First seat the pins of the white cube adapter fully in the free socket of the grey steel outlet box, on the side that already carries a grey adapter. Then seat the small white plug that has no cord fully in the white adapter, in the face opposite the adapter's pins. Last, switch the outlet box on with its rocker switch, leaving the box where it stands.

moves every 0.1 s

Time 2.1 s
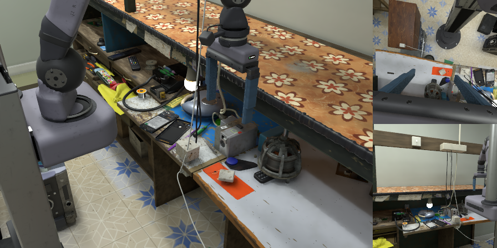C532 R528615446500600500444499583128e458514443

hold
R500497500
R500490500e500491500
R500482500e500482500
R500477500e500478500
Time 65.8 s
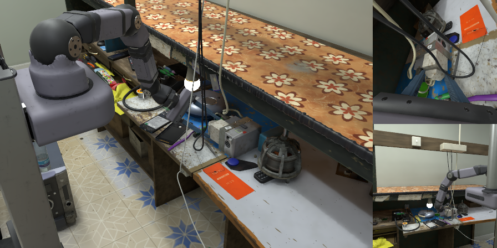C532 R529686532582556488444573460065e458577511

R500500500
hold
hold
R500500500500500500514
R500500500500500500511
hold
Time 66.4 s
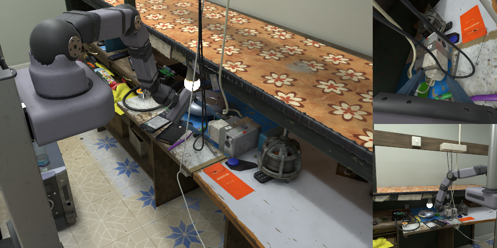C532 R529686532582556487444573460076e458576511

hold
R497498500
R492493501
R486486502
R480481503501501500500
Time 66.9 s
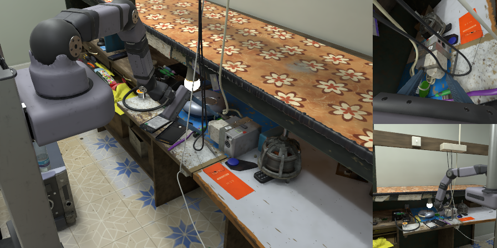C532 R524682533582556488444573460076e456573512

R481481502506504501540
R488484500513508502540
R496487498518511503537
R500489497521513504500
R501490497522513504500
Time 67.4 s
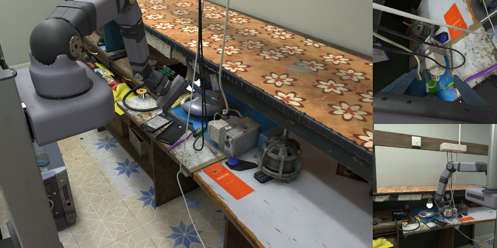C532 R520674533578562491437577489120e455559512

R501490497522513503500
R503492496523513504500
R506495496523513504500
R510499495523514504500
R513503495523514504500
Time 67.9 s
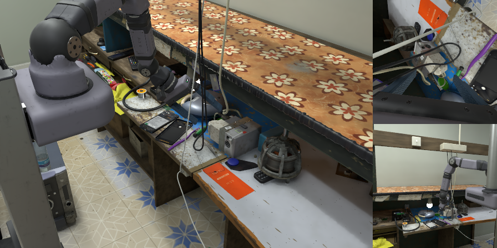C532 R523671530572569502437565543120e461549507

R515505494523514503500
R515506494523513503500
R517509495518510503500
R519514495511506502500
R516517497506503503500
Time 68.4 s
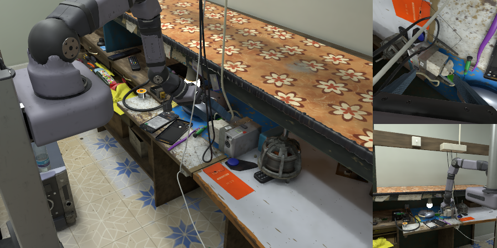C532 R532673528573567510447547571122e469551503

hold
R504516500
hold
hold
hold
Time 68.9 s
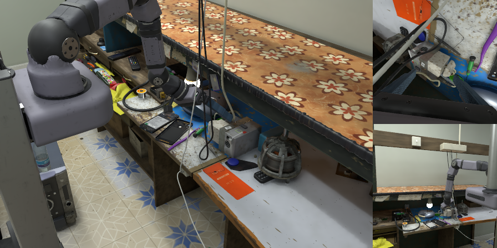C532 R533673527575566509449549571122e469553504

R502515501
hold
hold
hold
hold
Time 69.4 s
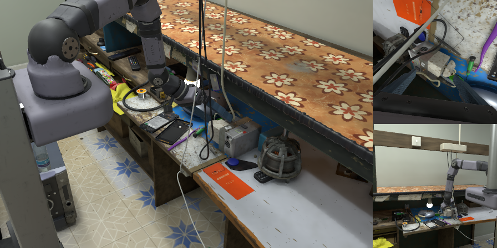C532 R533673527575566509449549571122e469553504

hold
hold
hold
hold
hold
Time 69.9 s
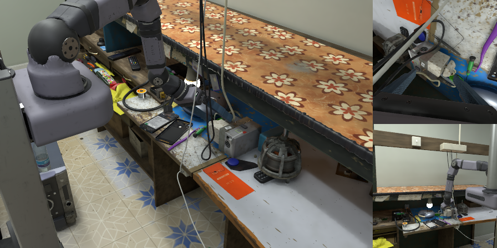C532 R533673527575566509449549571122e469553504

hold
hold
hold
R501514501503499507500
R498506500502499504500
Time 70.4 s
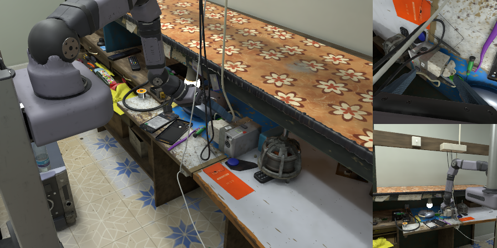C532 R533673527575565508450549571121e469553504

R494498499500499501500
R492496498
R489496495501500502500
R488499494
R490502495
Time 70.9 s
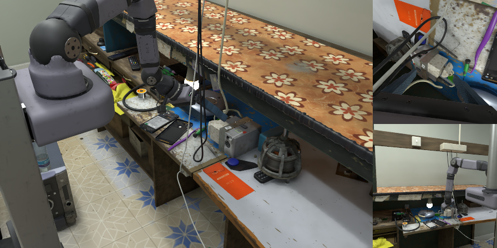C532 R528671525575565508450549571120e466550505

R495503497
R498501499
hold
R500500500
hold
hold
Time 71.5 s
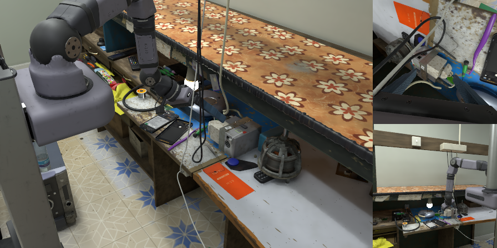C532 R527672524575566509449549571120e466550505

hold
hold
R509505502506501505492
R517508504511501510500
R517508503510500510500
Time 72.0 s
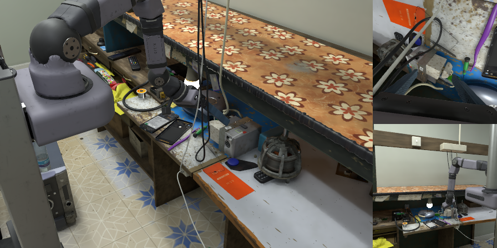C532 R531674525569571515446536576112e471549502

R511508501507499507500
R505509500504499503500
R501509500502499501500
R501508500501500501500
R501511500501500502500
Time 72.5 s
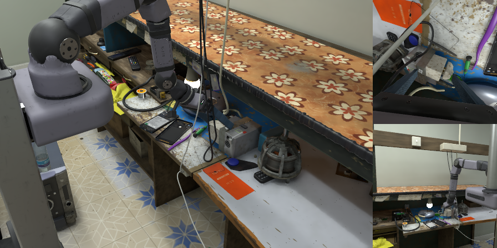C532 R533676526567572519445531577113e476550499

hold
hold
hold
hold
hold
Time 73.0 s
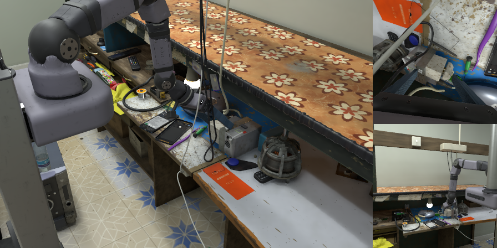C532 R533677526568571518445532577113e475551499

hold
hold
hold
hold
hold
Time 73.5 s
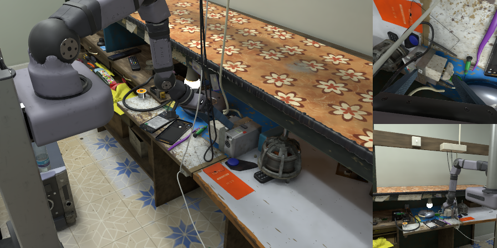C532 R533677526568571518445532577113e475551499

hold
R501511499501500503495
R502511499500501502492
R502511500500502502500
R502511500501503502493
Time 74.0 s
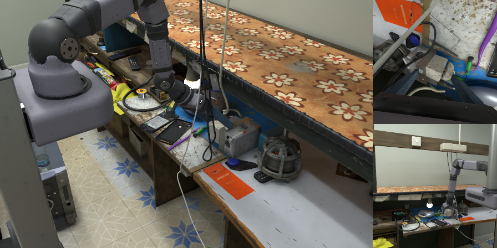C532 R534677526570570515448535578107e474552500

R503511500502504502500
R503512498502504502500
R501512496501500503500
R499512495500496505494
R497512493499494506500
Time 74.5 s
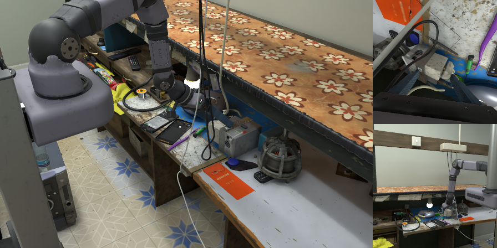C532 R535677527571569516448536577102e474553501

R496513491498495506500
R498512492499500504500
R500512494501505503500
R502512496502508502500
R504512497502508502494
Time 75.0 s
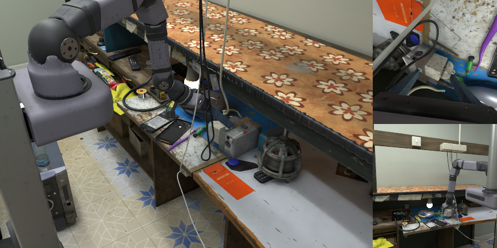C532 R535677526571569514450537578102e474553501

R502512496501502503500
R499512494499497505500
R497513492498494506500
R495513491498494506500
R497513492500500505500
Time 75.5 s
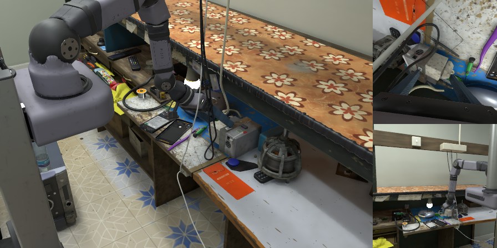C532 R535677526569570518444537574099e475553500

R499512494501505503500
R499513495500504503507
hold
R500512495501502504500
hold
